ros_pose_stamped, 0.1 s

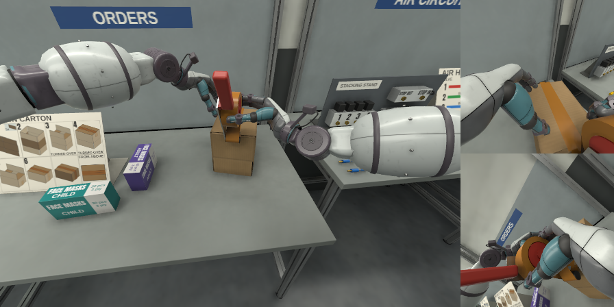R 770 -19 328, 17 99 -1, 98 -17 10, 102, tips 22 -4 154, 29 118 155, 5 119 155. L 923 51 278, -1 -54 -84, -99 12 -7, 101, tips 21 3 153, 30 -118 155, 6 -118 154. Base. Head 0 38. Camera 239 0 564, 79 0 -62, 0 -100 0
right_pose: {position: {x: 0.7698, y: -0.0194, z: 0.3284}, orientation: {x: -0.519, y: -0.484, z: -0.561, w: 0.428}}
right_gripper: {position: 0.1023}
right_thumb: {thumb_x: 0.0217, thumb_y: -0.0041, thumb_z: 0.1543}
right_index: {index_x: 0.0292, index_y: 0.1185, index_z: 0.1554}
right_middle: {middle_x: 0.0054, middle_y: 0.1187, middle_z: 0.1548}
left_pose: {position: {x: 0.9228, y: 0.0513, z: 0.2778}, orientation: {x: 0.628, y: -0.725, z: 0.208, w: 0.189}}
left_gripper: {position: 0.1005}
left_thumb: {thumb_x: 0.0209, thumb_y: 0.0026, thumb_z: 0.1532}
left_index: {index_x: 0.0299, index_y: -0.1183, index_z: 0.1549}
left_middle: {middle_x: 0.0057, middle_y: -0.1182, middle_z: 0.1545}
base: {forward: 0.0000, left: 0.0000, turn_left: 0.000}
head: {pan: -0.002, tilt: 0.663}

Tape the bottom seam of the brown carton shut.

right_pose: {position: {x: 0.7610, y: -0.0176, z: 0.3272}, orientation: {x: -0.496, y: -0.504, z: -0.581, w: 0.404}}
right_gripper: {position: 0.0871}
right_thumb: {thumb_x: 0.0246, thumb_y: 0.0221, thumb_z: 0.1573}
right_index: {index_x: 0.0286, index_y: 0.1009, index_z: 0.1574}
right_middle: {middle_x: 0.0057, middle_y: 0.1070, middle_z: 0.1545}
left_pose: {position: {x: 0.9283, y: 0.0478, z: 0.2647}, orientation: {x: 0.634, y: -0.727, z: 0.198, w: 0.177}}
left_gripper: {position: 0.1006}
left_thumb: {thumb_x: 0.0210, thumb_y: 0.0026, thumb_z: 0.1533}
left_index: {index_x: 0.0299, index_y: -0.1181, index_z: 0.1549}
left_middle: {middle_x: 0.0058, middle_y: -0.1186, middle_z: 0.1545}
base: {forward: 0.0001, left: 0.0000, turn_left: 0.000}
head: {pan: 0.000, tilt: 0.663}
